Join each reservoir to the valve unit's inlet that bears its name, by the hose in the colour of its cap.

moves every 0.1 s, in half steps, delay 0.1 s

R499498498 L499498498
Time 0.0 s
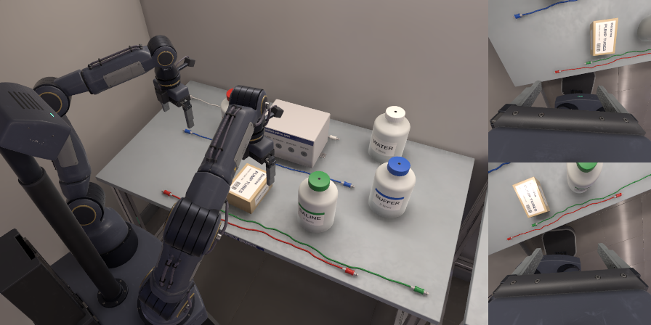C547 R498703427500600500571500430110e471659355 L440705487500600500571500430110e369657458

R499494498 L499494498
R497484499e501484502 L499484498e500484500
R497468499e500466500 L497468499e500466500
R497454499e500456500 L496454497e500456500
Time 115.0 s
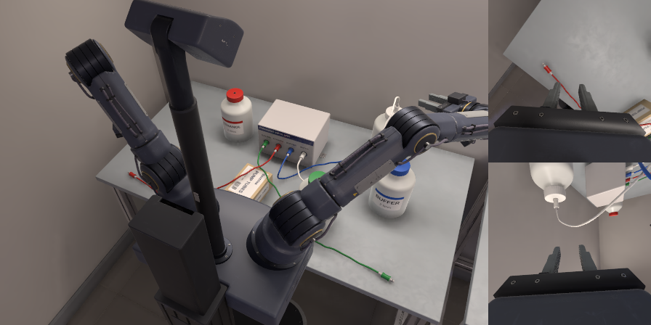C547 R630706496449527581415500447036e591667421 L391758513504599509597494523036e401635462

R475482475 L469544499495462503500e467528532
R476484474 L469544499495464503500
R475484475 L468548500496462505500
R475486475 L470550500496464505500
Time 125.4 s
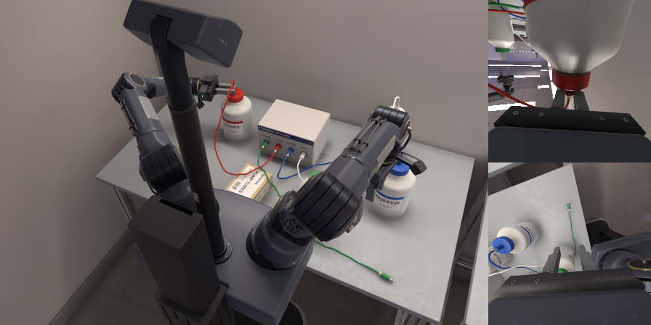C547 R575711411503600498436500423036e530638349 L481739564598501479521499598015e399697516

hold
L500510496
L500504496
L500500496
L500498496
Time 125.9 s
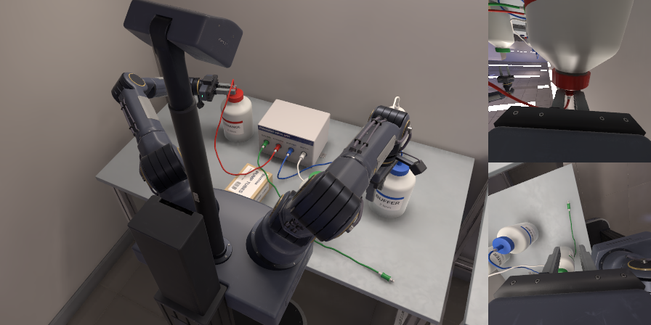C547 R575711411503600497436500423036e530638349 L481739564598501479521499598015e399696515

hold
hold
L500498496500500500521
R500500496
hold
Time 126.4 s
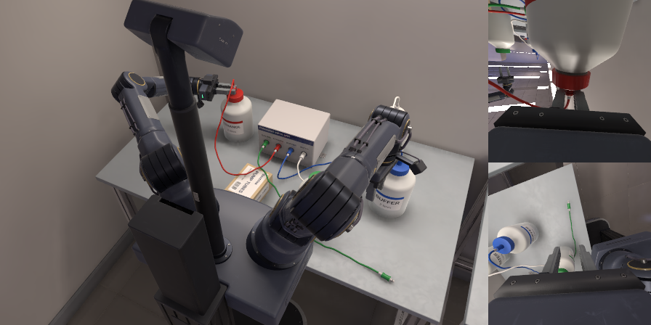C547 R575711411503600497436500423036e530638348 L481739564598502479521499598015e399696515

hold
hold
hold
R503508496 L494496501
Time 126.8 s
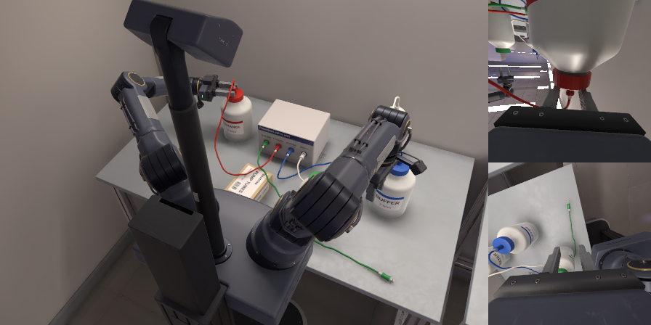C547 R575711410503600497436500423036e530638348 L481739564598502479521499598036e398696515

R508522489 L483494503
R515542482498500497500 L470490503
R521560477494502494500 L457486506
R527572471485504490500 L447480507
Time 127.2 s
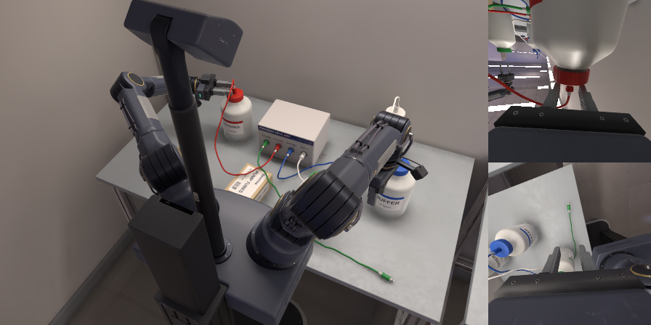C547 R577716409504600497436500423036e530638349 L478738565598502479521500598036e398695515

R530576467477508483500 L439476506
R530574467473508481500 L441468501
R530572467471504482500 L443460493
R530572467471498484500 L452454483e472472474
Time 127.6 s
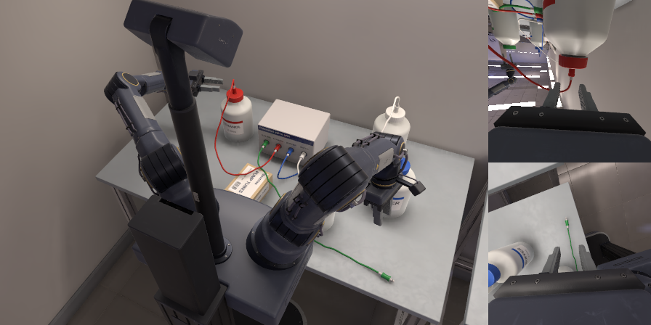C547 R583732403513598482432495426036e535633361 L466733566598502479521500598036e394693512

R528574468470492492500 L459448475e469466469
R524576473482488501500 L466444471e476458470
R521580479501488513500 L472442465
R515580482518492520500 L480442463
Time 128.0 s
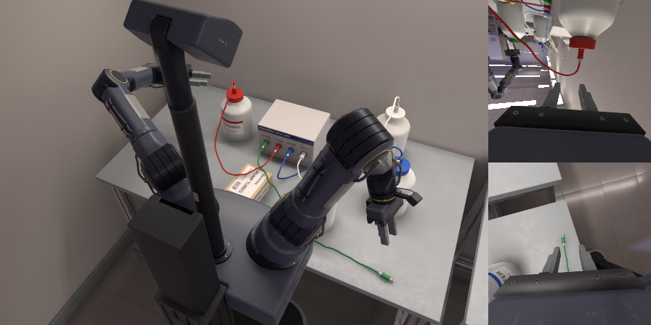C547 R588748397519592465435485425036e550631380 L456723562598503479521500598036e388685506

R516582487529496518500 L484440459
R513582490534502515500 L488442458
R512582493534506511500 L492442457
R510578494529506507500 L495448459
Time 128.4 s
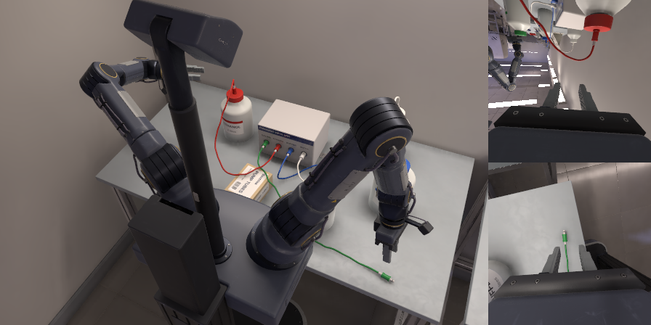C547 R591765395507598482439490421036e563635390 L453711554598502479521500598036e385673498

R509578495523504503500 L496452463
R505568497513502502500 L497460470
R500550500 L496472477
R498534501 L498480485
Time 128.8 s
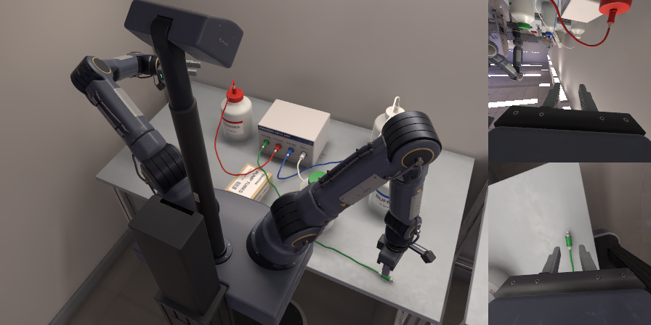C547 R593781394503600497437499422036e579646391 L452701547598503479521499598036e385664490

R498518501502500499500 L497488490
R501508497
hold
R499500498
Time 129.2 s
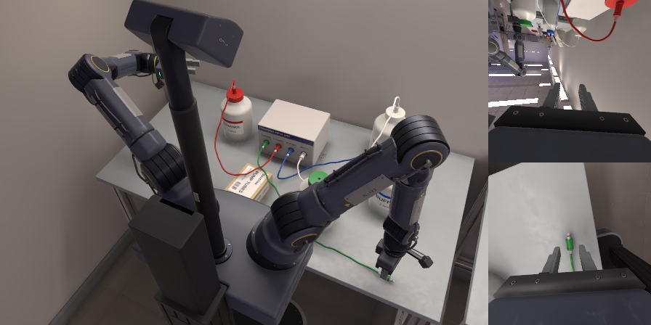C547 R593786394503600498437500422036e583650393 L452698545598502479521500598036e385662488

hold
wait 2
R499508498
R499518498500498500500
R500528500
